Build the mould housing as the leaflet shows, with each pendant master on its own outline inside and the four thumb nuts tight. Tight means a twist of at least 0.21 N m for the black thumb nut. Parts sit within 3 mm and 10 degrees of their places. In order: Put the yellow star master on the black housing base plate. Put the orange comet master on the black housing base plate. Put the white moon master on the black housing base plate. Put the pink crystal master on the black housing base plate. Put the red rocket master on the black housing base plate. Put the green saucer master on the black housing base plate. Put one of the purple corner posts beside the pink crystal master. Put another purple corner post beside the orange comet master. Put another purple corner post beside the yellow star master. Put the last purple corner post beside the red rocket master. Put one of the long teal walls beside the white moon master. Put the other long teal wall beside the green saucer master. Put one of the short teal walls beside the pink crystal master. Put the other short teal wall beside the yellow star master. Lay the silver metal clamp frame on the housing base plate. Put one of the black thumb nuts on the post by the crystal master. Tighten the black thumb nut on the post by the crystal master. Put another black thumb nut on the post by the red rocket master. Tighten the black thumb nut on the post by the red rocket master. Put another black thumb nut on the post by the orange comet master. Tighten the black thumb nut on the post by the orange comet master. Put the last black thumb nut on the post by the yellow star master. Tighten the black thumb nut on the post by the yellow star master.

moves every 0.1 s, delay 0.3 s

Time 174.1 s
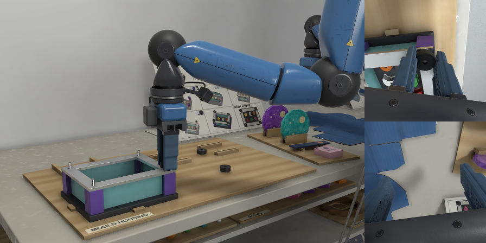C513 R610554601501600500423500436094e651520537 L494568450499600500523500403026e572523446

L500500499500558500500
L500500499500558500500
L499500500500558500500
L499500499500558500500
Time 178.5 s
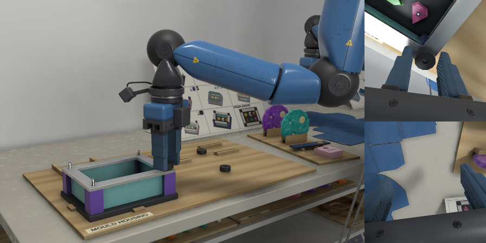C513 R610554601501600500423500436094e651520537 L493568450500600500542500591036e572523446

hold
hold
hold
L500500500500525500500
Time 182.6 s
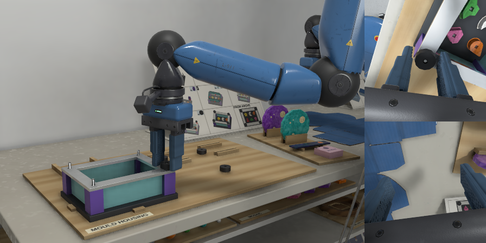C513 R610554601501600500423500436094e651520537 L493568450500600500415500553036e572523446

L500500500500449500500
L500500500500449500500
L500499500501449500500
L500499500501448500500
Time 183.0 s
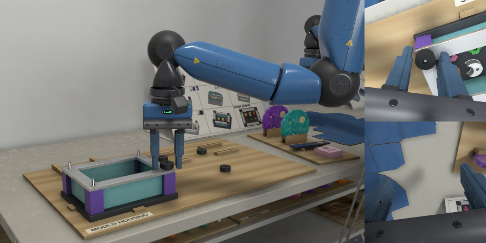C513 R610554601501600500423500436094e651520537 L493568450500600500402500478036e572523446

L500500499500448500500
L500500499500449499500
L500500500500449500500
L500500500500452500464
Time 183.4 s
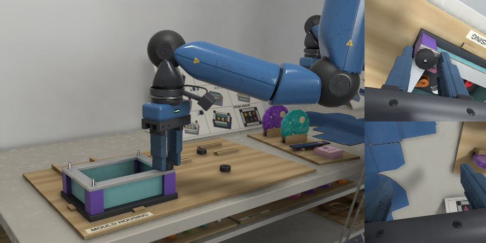C513 R610554601501600500423500436094e651520537 L493568450500600500447500415036e572523446

L500500500500471500500
L500499500500490500500
hold
hold
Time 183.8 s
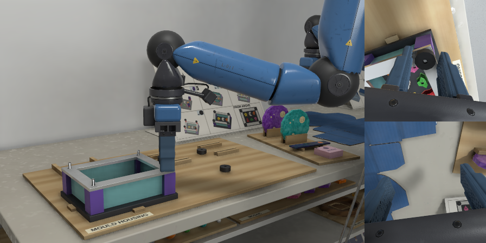C513 R610554601501600500423500436094e651520537 L493568450500600500516500401036e572523446

hold
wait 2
L500500500500523500500
L500500500500547500500
L500500500500555500500
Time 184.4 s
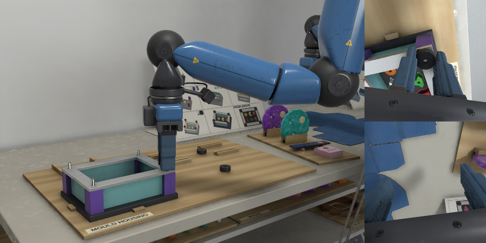C513 R610554601501600500423500436094e651520537 L493568450500600500519500402026e572523446

L500500500500555500500
L500500499500555500500
L500500499500556500500
L500500500500556500500
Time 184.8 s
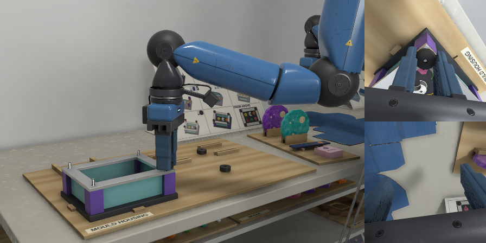C513 R610554601501600500423500436094e651520537 L493568450500600500465500407026e572523446

L500500500500555500500
L500500500500555500500
L500500500500554500500
L500500499500549500500
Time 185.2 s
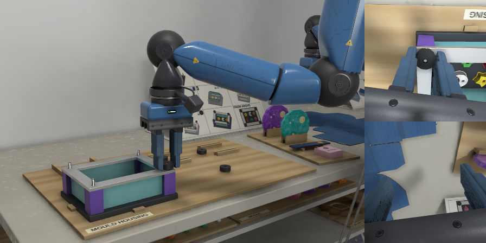C513 R610555601501600500423500436094e651520537 L493568450500600500406500465026e572523446

L499500499500542500500
L499500500500535500500
L499500500500528500500
L499500500500521500500
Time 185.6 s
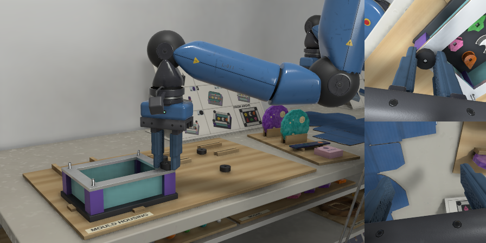C513 R610554601501600500423500436094e651520537 L493568450500600500409500542026e572523446

L499500500500515500500
L499500500500509500500
hold
hold
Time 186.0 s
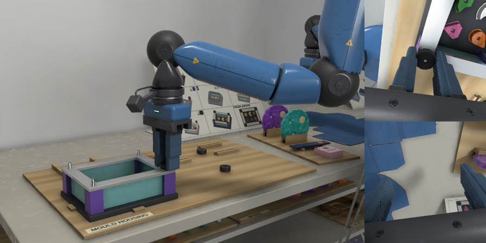C513 R610554601501600500423500436094e651520537 L493568450501600500435500576026e572523446

L500500500500501501514
L500500500500501501510
hold
hold
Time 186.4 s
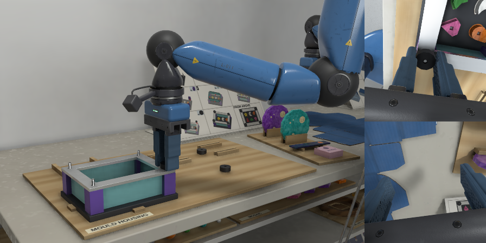C513 R610554601501600500423500436094e651520537 L493568450501600500440500580026e571523446

hold
L500500500
L500499500
L500494500
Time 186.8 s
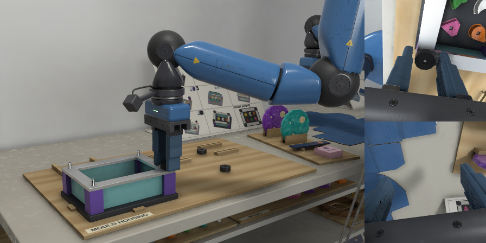C513 R610554601501600500423500436094e651520537 L493568450500600500441500581036e572523446

L500488501
L500488503500498500505
L499490507500493499500
L498494521500481499500
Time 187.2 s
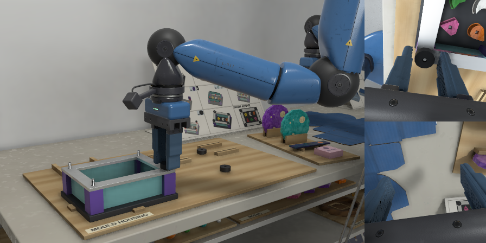C513 R610554601501600500423500436094e651520537 L493566451500600500441500581036e572523446

L497499536500469500500
L497500547500461500497
L496499551500457500500
L495499553500455500500
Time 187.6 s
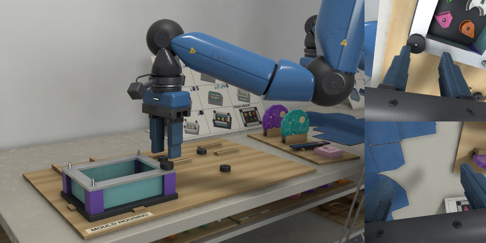C513 R610554601501600500423500436094e651520537 L492563457500600500426500567041e570523447

L495500553501455500500
L495500553501454500500
L495500554501453500500
L495503554501455500500
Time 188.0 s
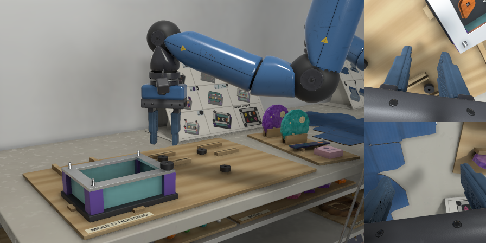C513 R610554601501600500423500436094e651520537 L490563480500600499400500508038e564522452

L496513549500459500500
L497519539500467500500
L499516522501480500500
L499510508501492501500
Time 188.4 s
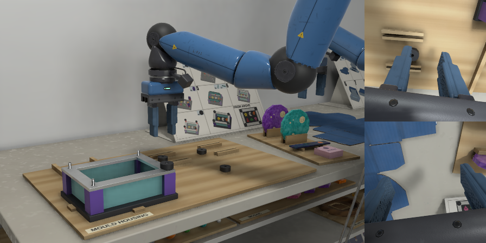C513 R610554601501600500423500436094e651520537 L488564503500600500418500443038e556519460

L500505501
L500501499501500500500
hold
L500500500
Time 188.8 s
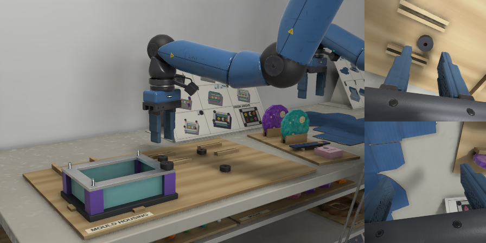C513 R610555602501600500423500436094e651520537 L487571511500600500435500424038e553517466

hold
L501501501500499500500
L501505500500498500500
L501513500
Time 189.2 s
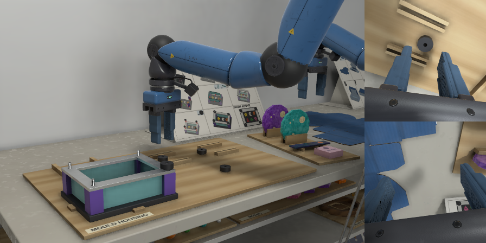C513 R610554601501600500423500436094e651520537 L488571511500600500435500424038e553517466

L500521500
L500525499
L500524499
L500516500
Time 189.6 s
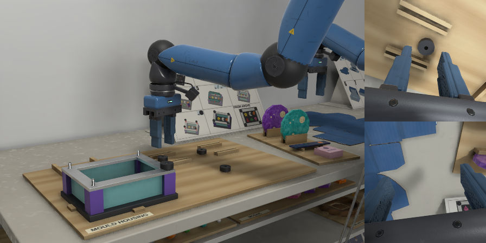C513 R610554601501600500423500436094e651520537 L488575511500600500436500423038e553517466

L500508500
hold
hold
L500499500500500500462
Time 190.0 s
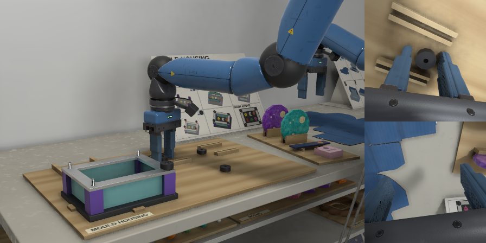C513 R610555601501600500423500436094e651520537 L488584511500600500436500423038e553517466

hold
L500500500
hold
hold
hold
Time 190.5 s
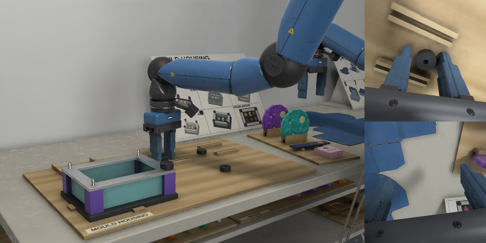C513 R610554601501600500423500436094e651520537 L488584511500600500436500423036e553517466

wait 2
L500494500
L500486498500498500500
L498474492500490500500
L495464484500480500500
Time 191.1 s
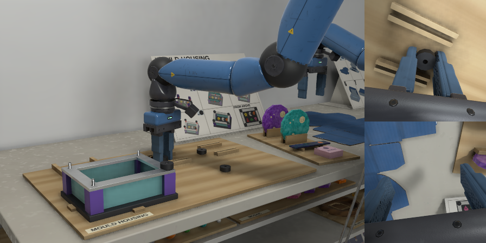C513 R610554601501600500423500436094e651520537 L488584511500600500436500423026e553517466

L491460473500467500500
L489464463500455499500
L488478459500450499500
L487491459499449500500
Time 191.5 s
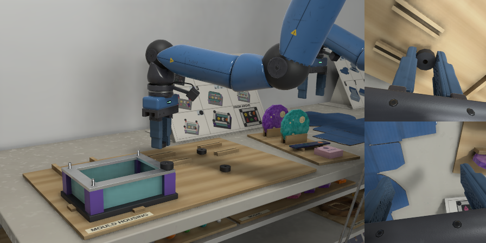C513 R610555601501600500423500436094e651520537 L486571506500600501454500411026e554517464

L486497459499449500500
L486499460500449500500
L487500460500449500500
L487500460499449500500
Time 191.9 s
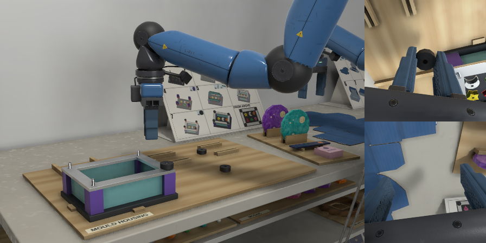C513 R610554601501600500423500436094e651520537 L481563489500600500528501404026e553518458

L487500460499449500500
L487500460500449500500
L487500460500449500500
L487500460500449500500
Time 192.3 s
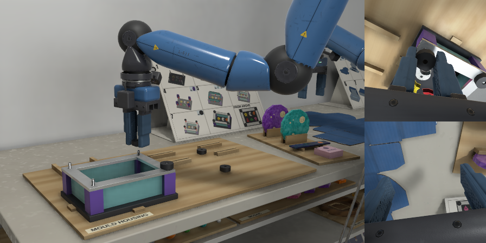C513 R610554601501600500423500436094e651520537 L475563471500600500588500452026e552518453

L488500459499449500500
L487499459499450500500
L487499460499450500500
L488499460500449501500
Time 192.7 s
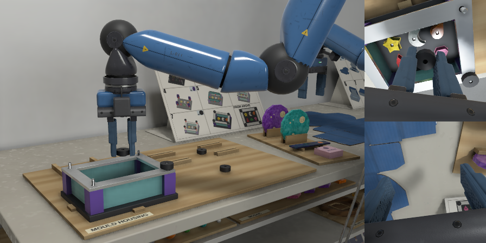C513 R610554601501600500423500436094e651520537 L470563454500600501596500528026e549517448

L488499462500452501500
L489499466499457500500
L493501477499470500500
L497503488500485500500
